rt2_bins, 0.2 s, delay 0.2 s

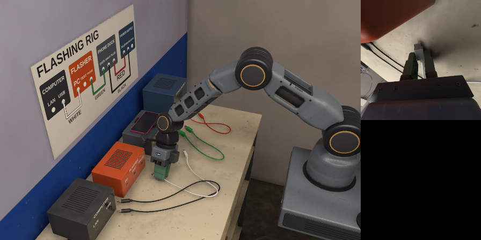R 584 111 20, 4 36 -93, -11 -93 -36, 17. Base. Camera 207 938 871, 29 -77 -57, -94 -35 0

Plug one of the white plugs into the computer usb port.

0 128 129 128 127 128 128 231 128 128 128
